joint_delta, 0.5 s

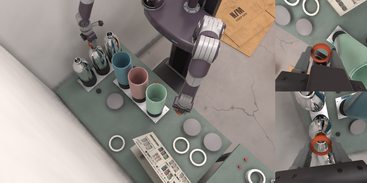R joints 21 46 4 104 0 27 -16, 442 -334 372, 0 0 -100, 9 100 0, 50. L joints 25 42 8 116 -1 15 0, 381 337 355, 0 0 -100, 41 -91 0, 50. Torso joints 839. Base. Camera 755 446 1574, -22 -27 -94, -71 70 -4

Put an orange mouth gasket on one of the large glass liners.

R500517509494500481499490 L500500500500500500500490 B500500500
